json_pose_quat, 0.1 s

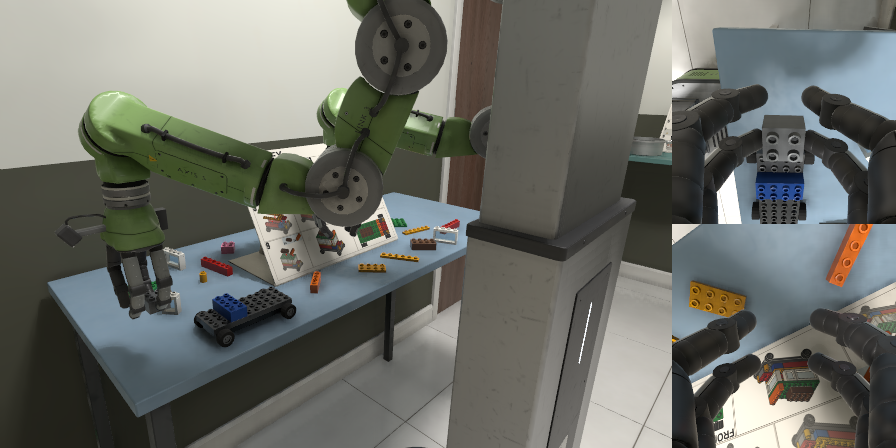R 339 -43 107, -1 1 -100, 46 89 0, 36, tips 18 -26 147, 18 26 147, -18 26 147, -18 -26 147. L 306 399 106, 0 1 -100, 100 -1 0, 22, tips 18 19 146, 18 -19 146, -18 -21 147, -18 20 147. Base. Camera -306 587 413, 69 -66 -31, -69 -72 0
{"right": {"position": [0.339, -0.043, 0.107], "rotation": [0.003, -0.239, -0.971, -0.002], "gripper": 0.036, "thumb": [0.018, -0.026, 0.147], "index": [0.018, 0.026, 0.147], "middle": [-0.018, 0.026, 0.147], "ring": [-0.018, -0.026, 0.147]}, "left": {"position": [0.306, 0.399, 0.106], "rotation": [0.002, -0.709, -0.705, -0.003], "gripper": 0.022, "thumb": [0.018, 0.019, 0.146], "index": [0.018, -0.019, 0.146], "middle": [-0.018, -0.021, 0.147], "ring": [-0.018, 0.020, 0.147]}, "base": [0.000, 0.000, 0.000]}

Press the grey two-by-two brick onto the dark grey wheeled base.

{"right": {"position": [0.345, -0.091, 0.107], "rotation": [0.000, -0.277, -0.961, 0.000], "gripper": 0.034, "thumb": [0.018, -0.025, 0.147], "index": [0.018, 0.025, 0.147], "middle": [-0.018, 0.025, 0.147], "ring": [-0.018, -0.025, 0.147]}, "left": {"position": [0.304, 0.363, 0.099], "rotation": [0.000, -0.710, -0.705, -0.002], "gripper": 0.023, "middle": [-0.018, 0.015, 0.128], "ring": [-0.018, -0.015, 0.128]}}
